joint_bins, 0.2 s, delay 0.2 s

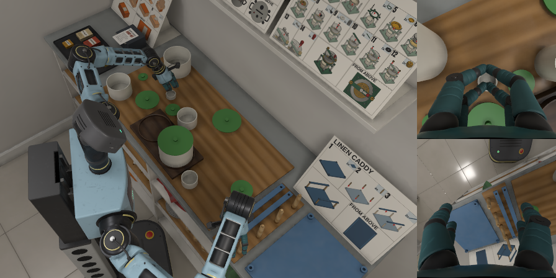R joints 102 61 -81 112 -77 106 143, 420 -248 275, 0 0 -100, 0 100 0, 112, tips 19 -66 131, 19 66 131, -19 66 131, -19 -66 131. L joints 60 108 -84 99 -78 43 -105, 383 581 78, 41 -1 -91, -2 -100 0, 0, tips 19 4 129, 19 -5 130, -19 -5 131, -19 5 131. Torso joints 680. Base. Camera 189 -650 1492, 17 53 -83, 97 -25 4

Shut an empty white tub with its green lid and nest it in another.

128 128 128 128 128 128 128 255 128 128 128 128 128 128 128 128 128 128 128 128 144 134 111 108 144 135 98 33 128 130 129 128 125 129 128 125 129 128 131 129 128 128 128 128
